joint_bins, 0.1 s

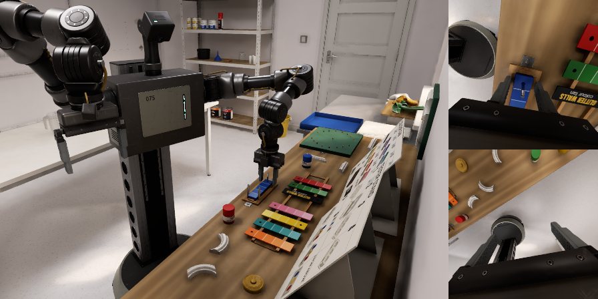R joints -25 147 35 103 -71 46 141, 472 -365 334, 0 0 -100, 0 -100 0, 110. L joints 103 41 -117 128 -70 -3 101, 415 274 30, 0 0 -100, 95 30 0, 48. Torso joints 657. Base. Camera 1125 -531 622, -71 58 -40, 63 77 0

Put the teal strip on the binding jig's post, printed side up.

128 128 128 127 128 129 128 255 136 128 127 130 128 135 130 112 127 128 128 128
